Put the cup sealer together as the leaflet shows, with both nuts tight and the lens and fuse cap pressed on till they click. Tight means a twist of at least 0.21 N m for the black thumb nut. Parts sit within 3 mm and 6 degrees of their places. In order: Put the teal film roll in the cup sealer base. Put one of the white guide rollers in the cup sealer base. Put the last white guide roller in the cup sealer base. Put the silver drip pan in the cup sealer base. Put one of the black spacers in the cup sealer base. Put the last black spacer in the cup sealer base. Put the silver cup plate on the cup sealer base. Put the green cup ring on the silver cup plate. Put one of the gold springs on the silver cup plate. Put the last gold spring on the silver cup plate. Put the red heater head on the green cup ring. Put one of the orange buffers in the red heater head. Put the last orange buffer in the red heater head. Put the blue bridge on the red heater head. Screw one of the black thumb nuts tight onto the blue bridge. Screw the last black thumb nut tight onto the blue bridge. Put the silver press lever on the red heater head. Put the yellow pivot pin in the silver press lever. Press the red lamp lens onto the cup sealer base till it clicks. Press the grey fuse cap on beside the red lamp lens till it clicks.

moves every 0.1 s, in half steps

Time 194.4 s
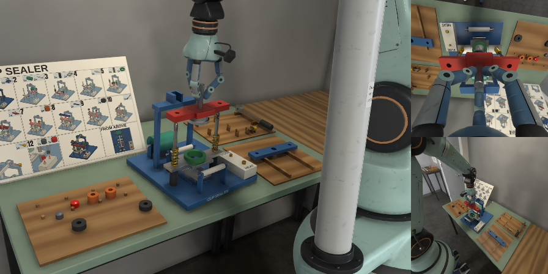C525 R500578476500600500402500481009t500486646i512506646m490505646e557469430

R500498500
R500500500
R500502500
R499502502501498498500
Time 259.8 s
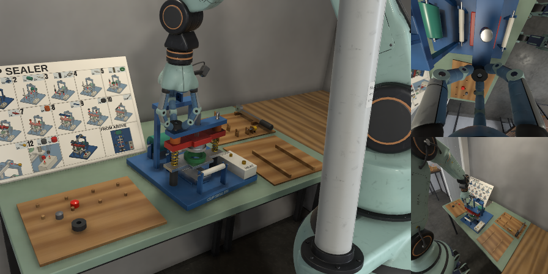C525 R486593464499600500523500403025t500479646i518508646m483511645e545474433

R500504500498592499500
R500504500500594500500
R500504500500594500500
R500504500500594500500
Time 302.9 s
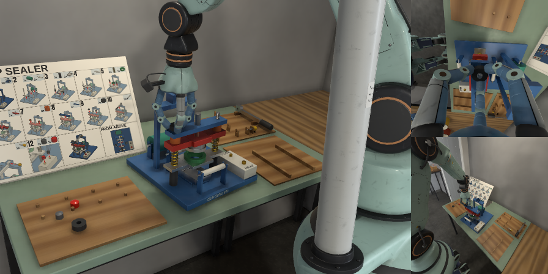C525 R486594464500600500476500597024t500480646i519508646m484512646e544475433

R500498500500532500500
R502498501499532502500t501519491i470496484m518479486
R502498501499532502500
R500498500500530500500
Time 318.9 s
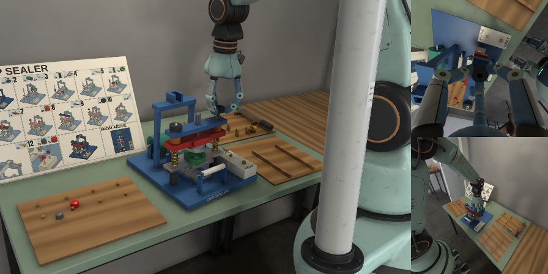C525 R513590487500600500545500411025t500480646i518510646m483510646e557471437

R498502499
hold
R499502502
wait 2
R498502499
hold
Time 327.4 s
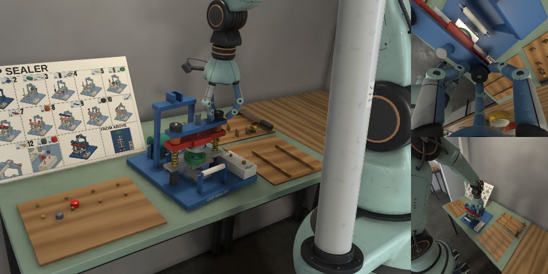C525 R512594487500600501551500586042t500471646i525514646m475515646e555472439

R500498500498396499500
R500500500498398499500
R500500500500398500500
R500500500500400500500
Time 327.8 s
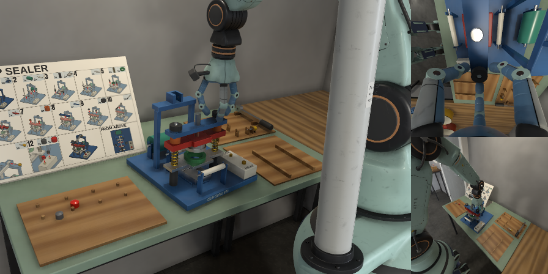C525 R513594487500600500476500597042t500471646i525514646m475515646e555472439

R498498499500398500500
R500498500500398500500
R500500500500398500500
R500500500500398500500
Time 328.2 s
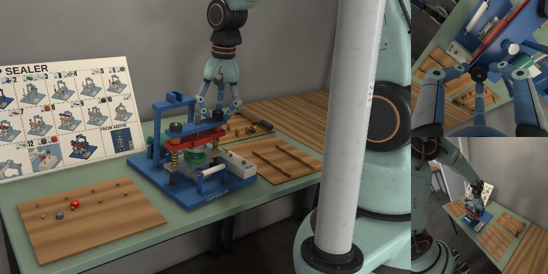C525 R513593487500600500415500553042t500471646i525514646m475515646e555472439

R500500500500396500500
R502500501500398500500
R500500500500396500500
R500500500500398500500
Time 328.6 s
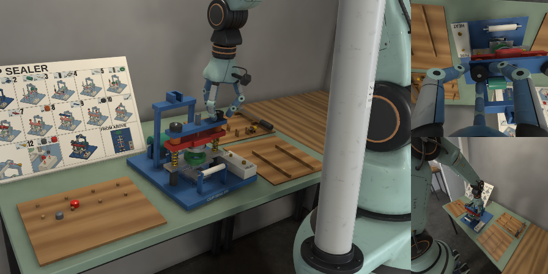C525 R513593487500600500402500478042t500471646i525514646m475515646e555472439

R500500500500396500500
R500500500500396500500
R500500500502400501500
R500500500502396501500
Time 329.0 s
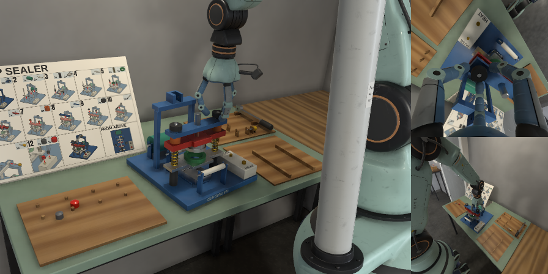C525 R513593487500600500445500417042t500471646i525514646m475515646e555472439

R500498500500396500500
R500500500501398498500
R500500500500402500500
R500500500500420500500
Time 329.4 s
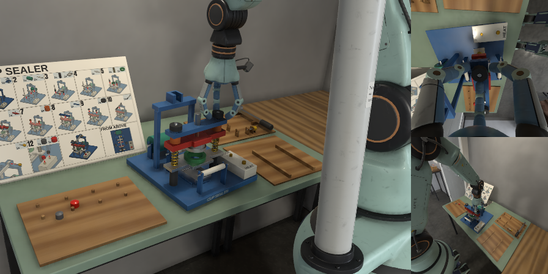C525 R512593487500600500519500402042t500471646i525514646m475515646e555472439

R500500500500442500500
R500500500500470500500
hold
hold
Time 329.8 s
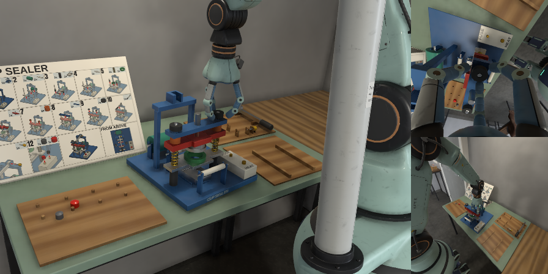C525 R512593487500600500544500410042t500471646i525514646m475515646e555472439

R500500500500500500500t500504500i496498500m504497500
hold
Rt500504500
Rt500504500i496498500m504498500
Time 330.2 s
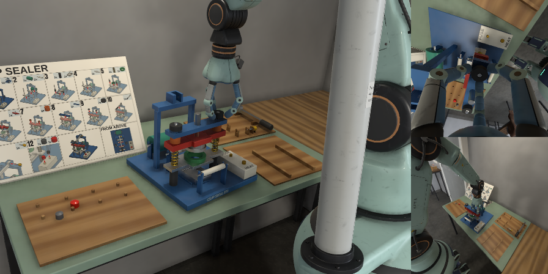C525 R512593487500600500544500410033t500475646i521512646m479512646e555472439

Rt500504500m504498500
Rt500504500i496498500m504498500
Rt500504500i501500500m504498500
Rt500502499i498499499m503499499
Rt500506497i491495496m509495496
Rt500509496i487492494m512493494
R500500500500502500500m511493494
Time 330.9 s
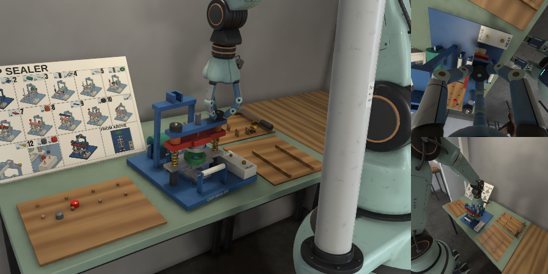C525 R512593487500600500544500410026t500479646i519511646m483510646e555472439

R500500500500520500500i489494495
R500500500500542500500
R500500500500566500500
R500498500500586500500
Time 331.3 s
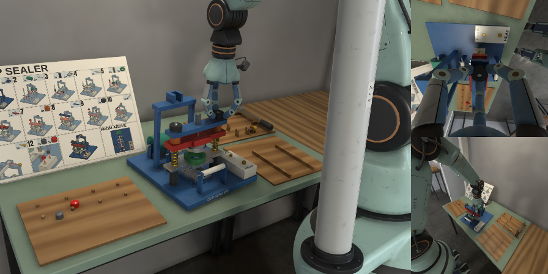C525 R512593487500600500516500401026t500479646i519511646m483510646e555472439

R500498500500594500500i488494494
R502498501500596500500t500510496i486493494m512492494
R502498501500596500500t500511495i485492493m514491493
R500498500500596500500t500512495i484492492m515490492
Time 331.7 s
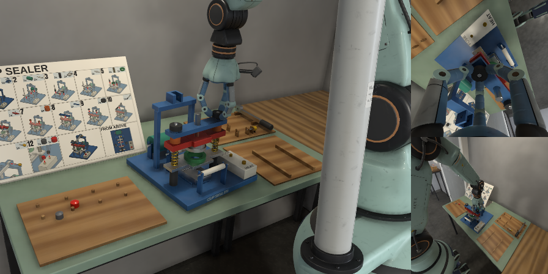C525 R513593487500600500448500415025t500479646i519511646m483510646e555472439

R500498500500598500500
R500498500500598500500
R500500500500596500500
R500500500500596500500
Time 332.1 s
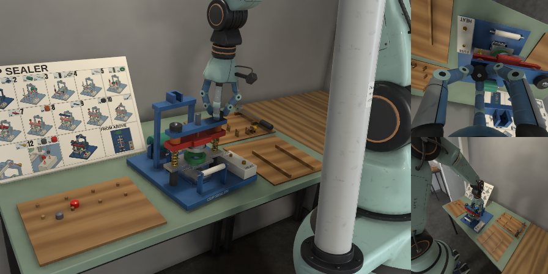C525 R513593488500600500404500471025t500479646i519511646m483510646e555472439

R500498500500596500500
R500498500500598500500
R500498500499596502500
R500498500499598502500
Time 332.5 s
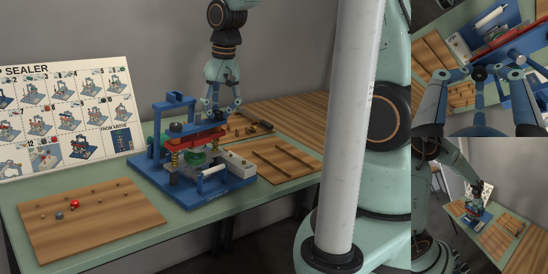C525 R513593488500600500409500542025t500479646i519511646m483510646e555472439

R498498499500598500500
R498498499500596500500
R498498499500596500500
R498498499500598500500
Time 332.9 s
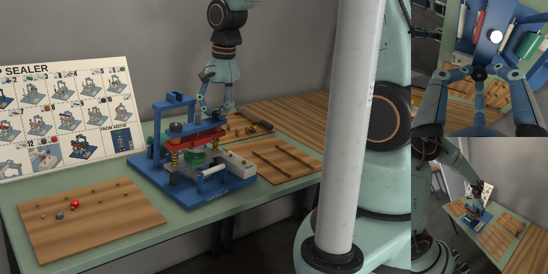C525 R513593488500600500460500592025t500479646i518511646m483510646e555472439

R498498499500596500500
R498498499499596502500
R498498499499596502500
R498498499500596500500
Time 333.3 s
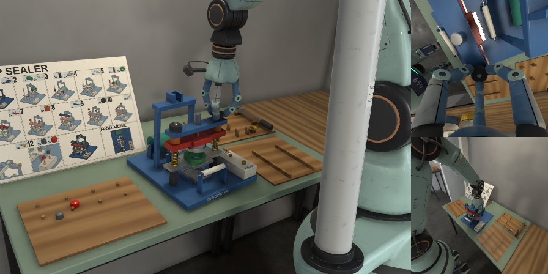C525 R513593487500600500531500595025t500479646i518511646m483510646e555472439

R498500499500596500500
R498500499502596501500
R498498499500596500500i486491493m515489491
R498498499500598500500
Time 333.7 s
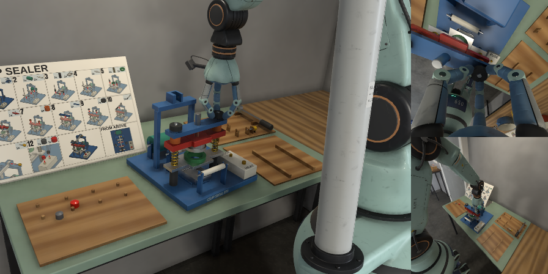C525 R513593487500600500586500552025t500480646i518511646m483510646e555472439

R498498499500598500500
R500498500500596500500
R500500500500596500500
R498500499500592500500
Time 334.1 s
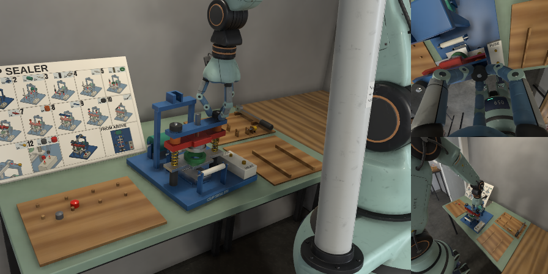C525 R513594487500600500598500481025t500480646i519511646m483510646e555472439

R500500500500574500500
R500500500500556500500
R500500500500530500500t500510496i487493494m511490493
Rt500508497i490494496m509492495
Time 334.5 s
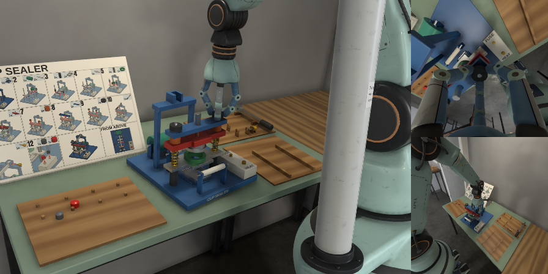C525 R513594487500600500582500442025t500479646i519511646m483510646e555472439

hold
R500500500500500500500i490494495
Rt500506497i492496496m507494496
Rt500502499i497498499m502498499
Rt500499500i501501500m499501500
Rt500497500i503502500m497502500
Rt500495500i504503500m496502500
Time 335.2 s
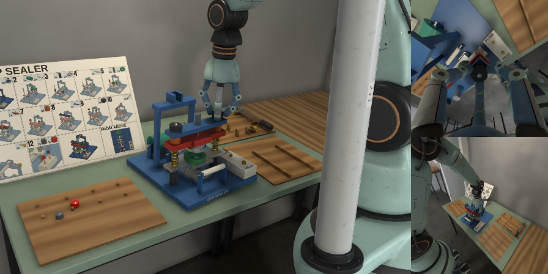C525 R513594487500600500581500442031t500477646i521512646m481512646e555472439

Rt500493500i506504500m493504500
Rt500495500i504502500m495503500
hold
R500500500500496500500
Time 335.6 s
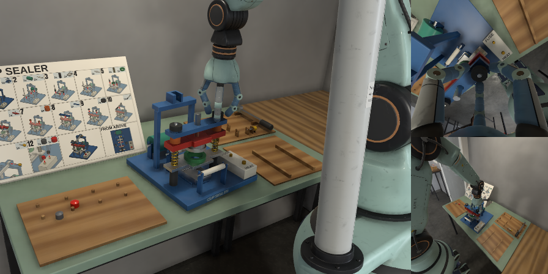C525 R513594487500600500582500442042t500471646i525514646m475515646e555472439

R500500500500478500500
R500500500500456500500
R500500500500430500500
R500500500500408500500
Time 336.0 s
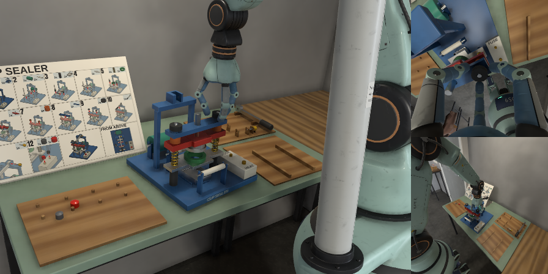C525 R513594487500600500598500479042t500471646i525514646m475515646e555472439

R500500500500398500500
R500500500500396500500
R500498500500398500500
R500498500500396500500
